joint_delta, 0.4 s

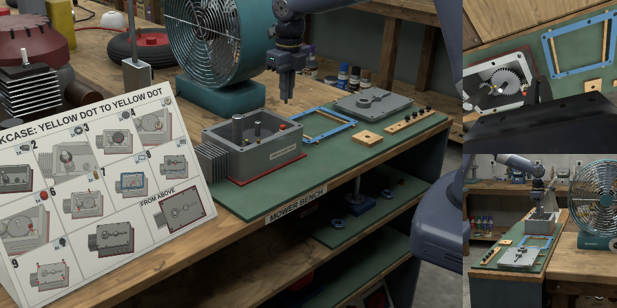R joints 5 40 71 0 69 8, 574 -46 147, 0 -1 -100, -23 -97 0, 7. Torso joints 528. Base. Camera -48 1046 653, 52 -71 -48, -81 -59 0

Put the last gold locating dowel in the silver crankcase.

R436575370502554563493 B500500500
